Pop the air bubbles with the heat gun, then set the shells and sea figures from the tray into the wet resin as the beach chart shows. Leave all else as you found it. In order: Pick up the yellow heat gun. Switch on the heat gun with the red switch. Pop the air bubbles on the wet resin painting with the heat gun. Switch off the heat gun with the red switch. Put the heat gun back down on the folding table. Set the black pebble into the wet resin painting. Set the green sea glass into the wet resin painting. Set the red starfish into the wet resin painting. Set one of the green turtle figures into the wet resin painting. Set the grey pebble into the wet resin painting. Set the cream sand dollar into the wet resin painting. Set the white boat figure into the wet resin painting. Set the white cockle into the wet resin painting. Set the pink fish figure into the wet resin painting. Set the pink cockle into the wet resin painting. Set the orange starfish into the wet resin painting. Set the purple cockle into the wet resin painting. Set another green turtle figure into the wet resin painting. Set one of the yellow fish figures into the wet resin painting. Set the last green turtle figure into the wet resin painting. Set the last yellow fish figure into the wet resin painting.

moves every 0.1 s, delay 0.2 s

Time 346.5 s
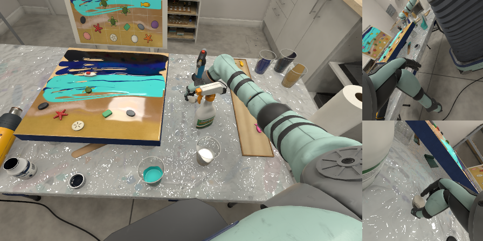C556 R522650379499600500400499501022t513515604i513563605m505536562e569594315 L359628227506600495434500425081t513516600i518405601m503405602e388574161 E475550

Rt500502500i500498500m500500498
Rt500504500i500496500m500500497
hold
Rt500504499m500500498
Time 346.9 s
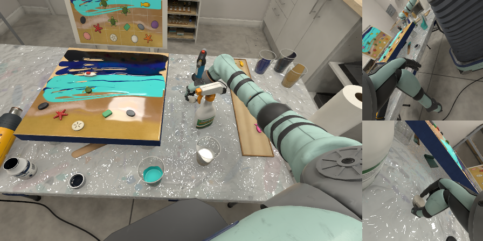C556 R522650379499600500400499501019t513517605i513561605m505536561e569594315 L359628227506600495434500425081t513516600i518405601m503405602e388574161 E475550

Rt500505499i501496499m500500498
hold
hold
R501498499
